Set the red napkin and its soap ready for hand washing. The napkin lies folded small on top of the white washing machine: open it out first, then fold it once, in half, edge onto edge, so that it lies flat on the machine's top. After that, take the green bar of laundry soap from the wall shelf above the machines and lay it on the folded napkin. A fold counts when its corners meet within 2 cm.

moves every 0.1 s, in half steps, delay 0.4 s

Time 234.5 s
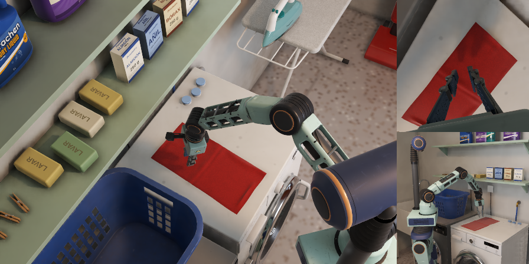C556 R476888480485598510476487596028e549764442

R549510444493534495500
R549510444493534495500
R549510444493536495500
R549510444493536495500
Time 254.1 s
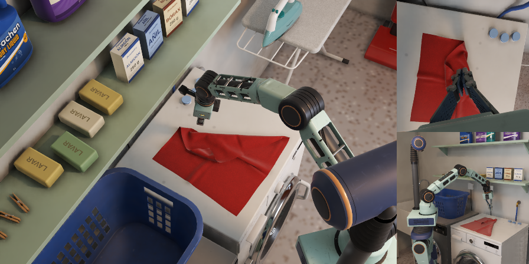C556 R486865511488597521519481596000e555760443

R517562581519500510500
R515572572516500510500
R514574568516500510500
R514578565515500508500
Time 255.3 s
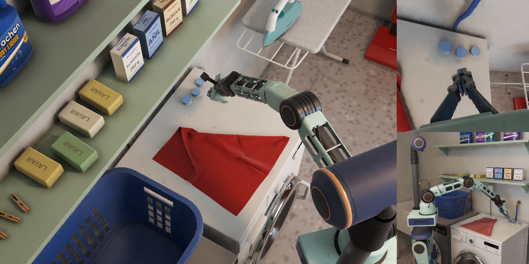C556 R495887555472582551524455586000e559784459

R484490411484498490500
R478482392480500489500
R479488391480500489500
R479492391478500487500
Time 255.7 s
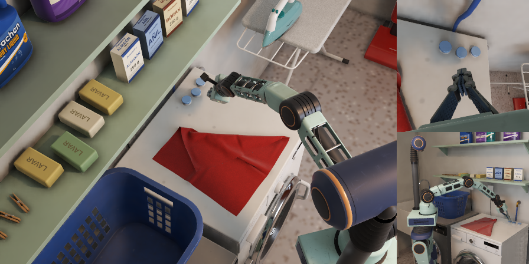C556 R495887555473582551524455586000e558784458

R478496389478500487500
R478502395477500488500
R479508399477500488500
R481514405477500488500
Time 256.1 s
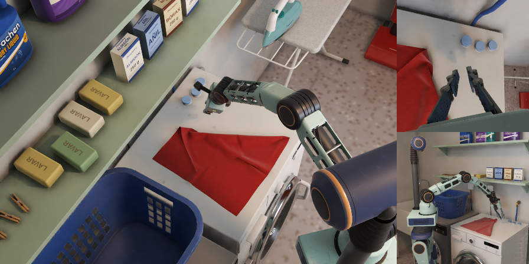C556 R491884532479590538521466592036e554770450

R481518405477500488500
R482522409478500487500
R482524412478500487500
R481526408477498488500
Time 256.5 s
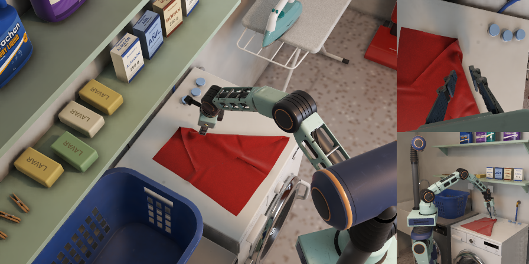C556 R487885513486596526519477596036e551768446

R485522418480498489500
R489514448486500493500
hold
hold
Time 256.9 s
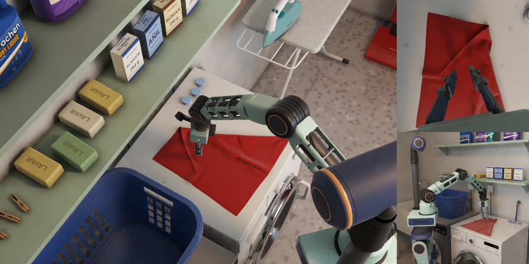C556 R483889493495599510518491598036e546770443

hold
R502518499500510500497
R500532497502518499500
R500526497502514499500
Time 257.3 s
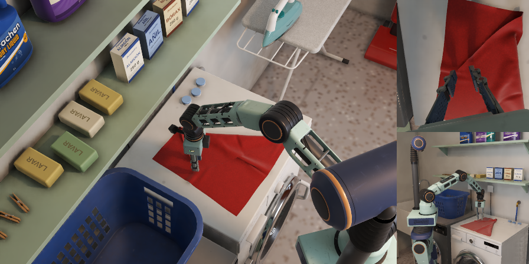C556 R481892481500600500517500599036e543773442

hold
hold
R500500500
hold
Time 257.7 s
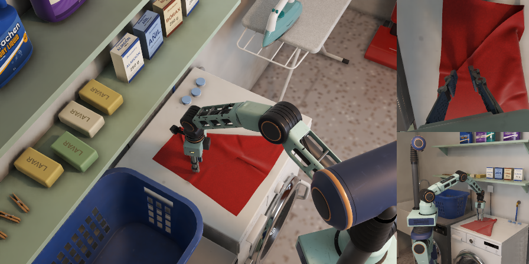C556 R481896481500600500524500597033e541775442

hold
hold
R500502500
R498506501
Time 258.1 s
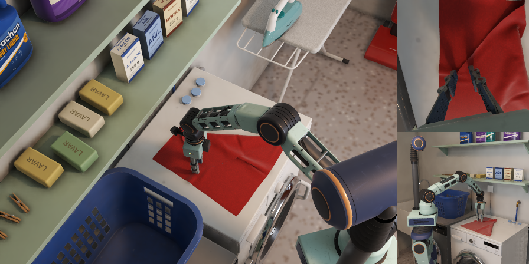C556 R481897481500600501526499597033e541775442

R498510501
R500510500501500502500
R500510500
R500510500
R500510500
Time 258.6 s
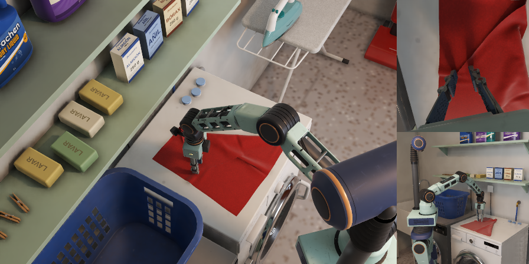C556 R481897481500600501526499597033e541776442

R500510500
R500500500
hold
hold
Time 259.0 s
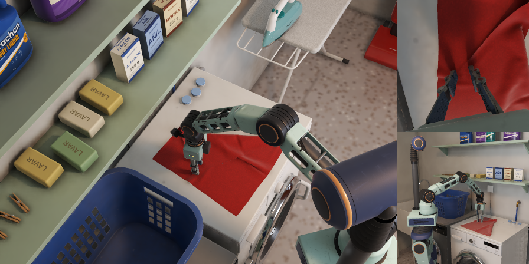C556 R481899481500600501526499597033e540777442

hold
hold
hold
R502502499500500500490
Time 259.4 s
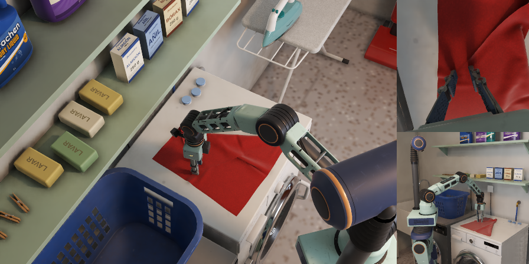C556 R481899481500600501526499597033e540777442

R500504500500500500490
R500504500500500500490
R500502500499500498490
R500502500499500498490
R498498501500500500493
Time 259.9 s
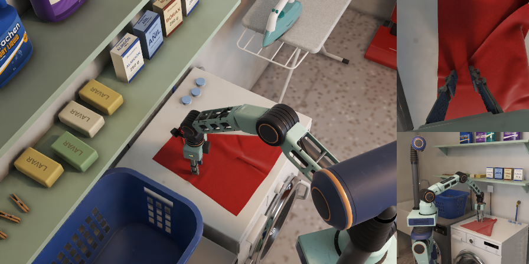C556 R481899481500600501526499597031e540776442

R504480510501500502494
R506458522
R508448527498500501495
R505452524
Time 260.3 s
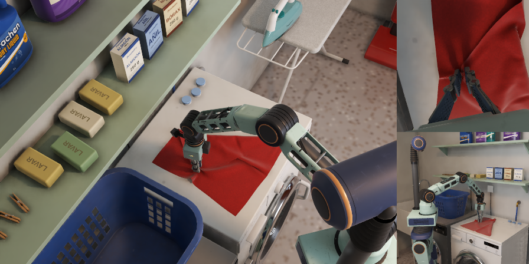C556 R481900481501600501526499597012e540777442

R504470517
hold
hold
hold
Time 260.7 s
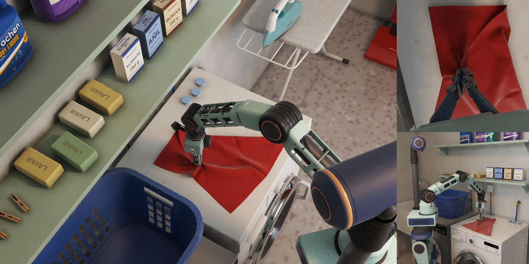C556 R482893485500600501526499597002e543773442

R498520489
R494540478502500499500
R492552473
R492548475500500497531
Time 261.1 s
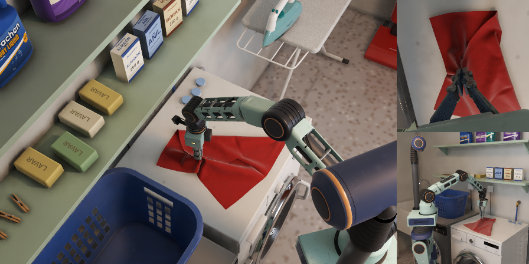C556 R482889487500600501526499597002e544772443

R496528483
hold
R500498500
hold
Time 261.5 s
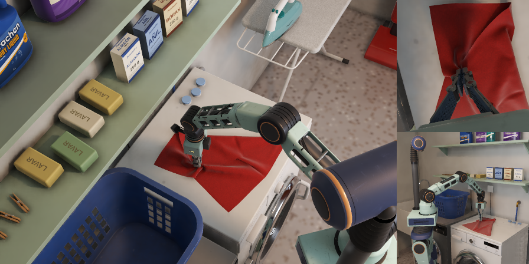C556 R481898482501600501526499597004e540777442

hold
hold
hold
R500498500
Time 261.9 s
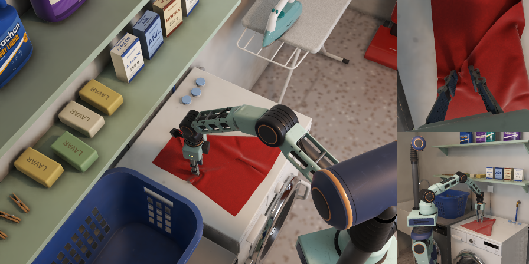C556 R481899481501600501526499597033e540777441

R500480500
R500464500
R500472500
hold
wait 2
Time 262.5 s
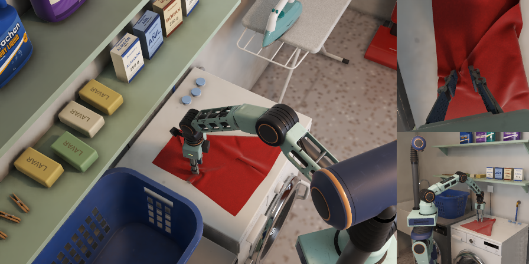C556 R481896481501600501526499597033e540776441

hold
R498500504498516501495
R497500505498532501500
R497500508500536500500
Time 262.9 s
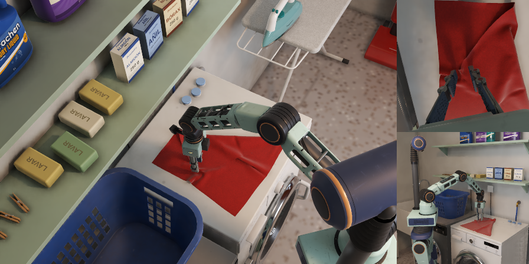C556 R481894481501600501526499597033e541774441

R495500507500536500500
R497502508500536500500
R497502505500536500500
R497502505501536502500
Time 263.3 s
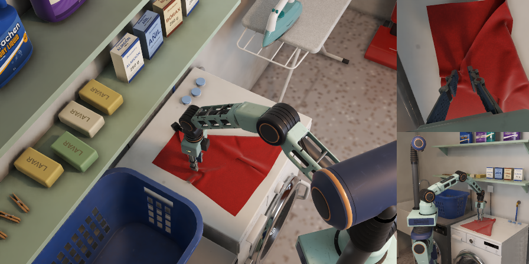C556 R480894482501600500540500592028e541774441

R497502505500536503500
R497500508498536501500
R497502508500536500500
R495502507500534500500
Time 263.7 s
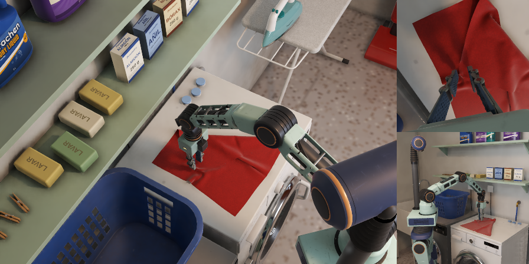C556 R479895483501600500563499578028e539776440

R497500505500532500500
R498500504500522500500
hold
hold
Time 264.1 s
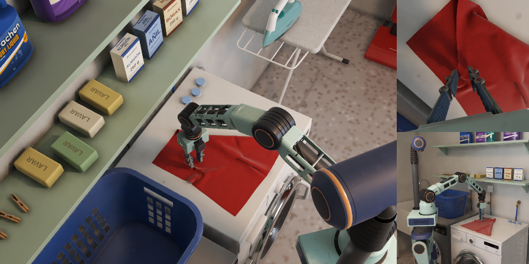C556 R479895485500600500582500558028e538777439

hold
R500504500
R498508501
R498510501
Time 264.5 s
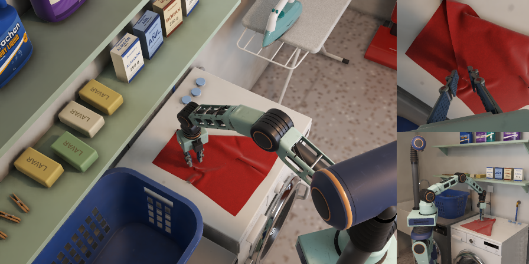C556 R478895486500600500588500547028e537778439

R498510501499498498500
R500510500500498497500
R500510500
R500508500
R500508500
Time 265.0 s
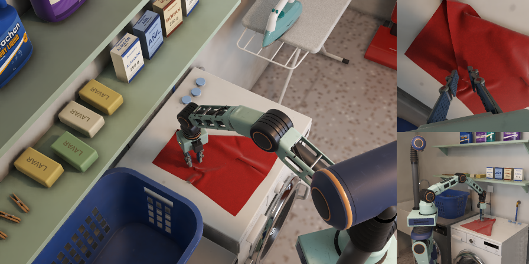C556 R478896486500600500588500547028e536779439

R500508500
R500510500
R500510500
R500500500
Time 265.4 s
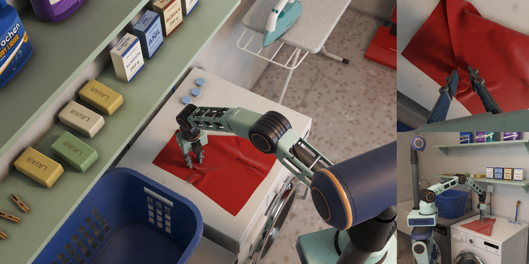C556 R478898486501600500588499548028e536781439

hold
hold
hold
hold
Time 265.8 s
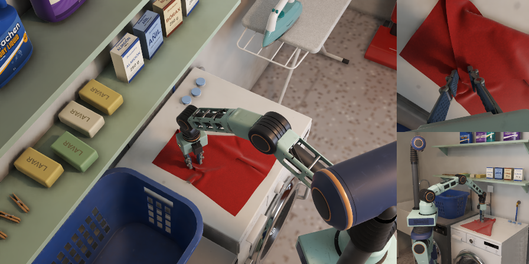C556 R478899486501600501588499548028e535782439

hold
R500502500500500500472
hold
hold
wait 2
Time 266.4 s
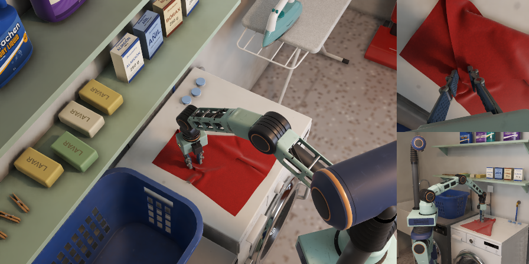C556 R478899486501600500588499548028e535782439

R502498499
R508486503
R515470508
R518460511
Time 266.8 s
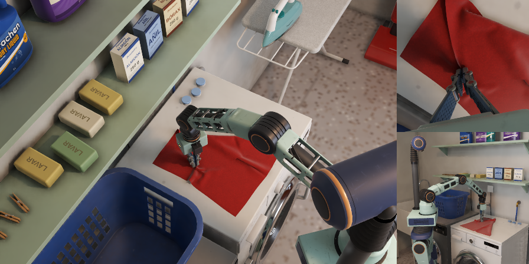C556 R478900486501600500588499548001e535782439

R516462510
R510478505
R504492502
hold
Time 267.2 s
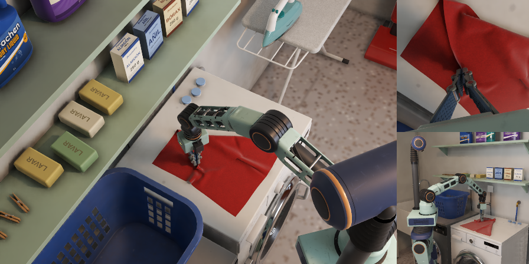C556 R480897487501600501588499548001e537779439

R500500500
hold
R500494506503496500500
R503472524507484499500
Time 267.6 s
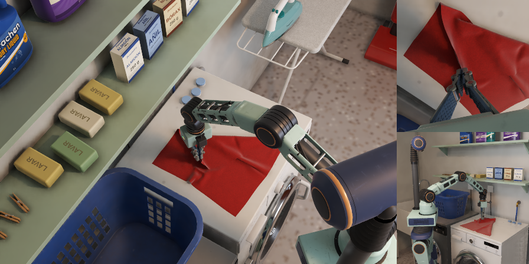C556 R482891488501600500588499548001e539775439

R506454540511474498500
R507450544517472501500
R505452543520472504500
R508452543520472504500
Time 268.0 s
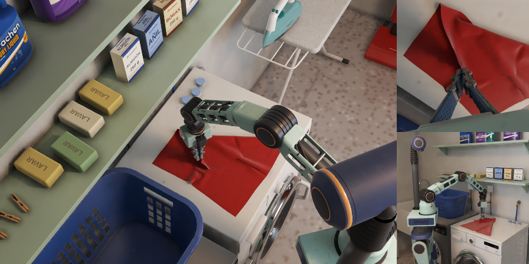C556 R482891488501600501587499549001e539774439

R508452546521472503500
R507456547520472501500
R507458547520470499500
R508462549517470496500
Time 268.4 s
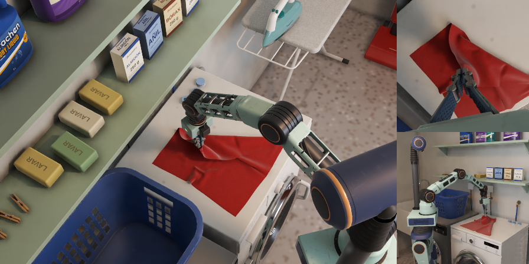C556 R483881497499599512576493565001e542768438

R508468549518470493500
R506474550516470491500
R506480550516470491500
R505490549515470493500
